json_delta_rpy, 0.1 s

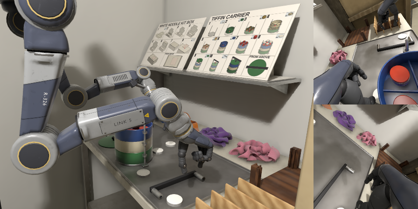R 426 -280 902, 0 0 -100, 100 0 0, 29, tips 15 17 124, 15 77 126, 6 44 74, -10 40 66, -21 39 59. L 514 31 922, -16 -8 -98, -44 90 0, 29, tips 15 -16 125, 15 -77 126, 7 -44 74, -10 -40 66, -21 -39 59. Base. Camera -9 -741 1240, 54 81 -23, 83 -55 0

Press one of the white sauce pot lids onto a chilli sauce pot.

{"right": {"position": {"x": -0.3, "y": 0.1, "z": 0.2}}, "left": {"position": {"x": -0.2, "y": 0.0, "z": -19.8}, "rotation": {"roll": 0.2, "pitch": -0.2, "yaw": -1.7}}}
